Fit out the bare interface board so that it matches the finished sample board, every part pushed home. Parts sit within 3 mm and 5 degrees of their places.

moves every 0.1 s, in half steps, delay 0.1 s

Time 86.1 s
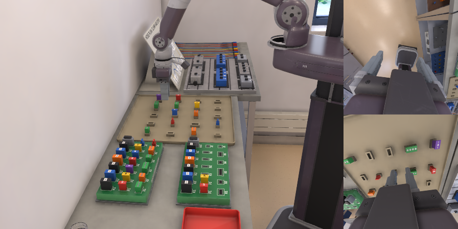C528 R487642560500600499511501599027e525527551 L604616383500600500419500559094e635513427

R475510605
R481518586
R488522560
R494520532
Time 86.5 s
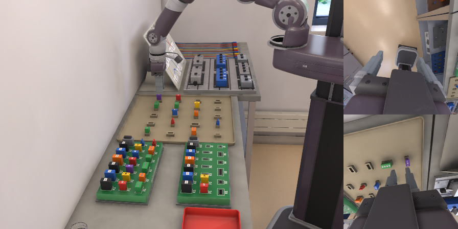C528 R481645581500600499511501599027e525537563 L604615384500600500419500559094e635513426

R499514513
hold
hold
hold
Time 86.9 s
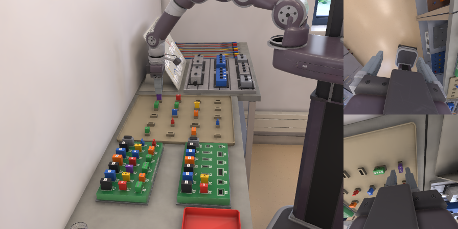C528 R480648585500600500512500599027e525541565 L604616383500600500419500559094e635513426

R502516501
R502534501
R503534499
R503524499
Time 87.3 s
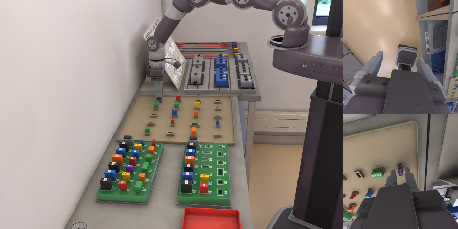C528 R480653585500600500512500599027e524544566 L604616383500600500419500559094e635513426

R504512500
hold
hold
hold
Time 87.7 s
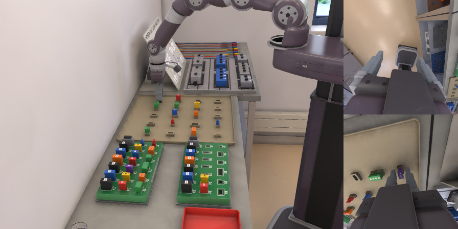C528 R480655585500600500512500599027e524547566 L604616383500600500419500559094e635513426

R502496501500500500473
hold
R502498501
hold
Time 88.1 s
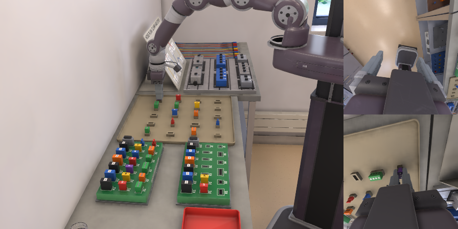C528 R480655585500600500512500599012e524547566 L604616383500600500419500559094e635513426

R502494501
R502480501
R503460499
R504438491
